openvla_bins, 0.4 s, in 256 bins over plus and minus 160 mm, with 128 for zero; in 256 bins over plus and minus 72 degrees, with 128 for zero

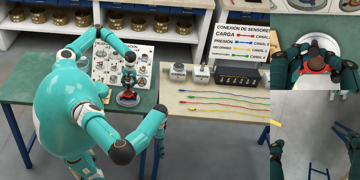R 99 272 1359, -5 75 66, -42 -62 67, 126, tips 0 -75 146, 12 74 147, -12 74 147. L -42 -29 1809, -6 74 67, 99 14 -7, 15, tips 0 16 145, 12 -19 147, -12 -13 146. Base. Camera 1260, 4 -75 -66

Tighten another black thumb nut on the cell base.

128 128 128 128 128 128 255 128 128 128 128 128 128 128 128 128 127 126 129 128 128 128 27 128 133 130 128 120 130 128 127 128 128 128 128
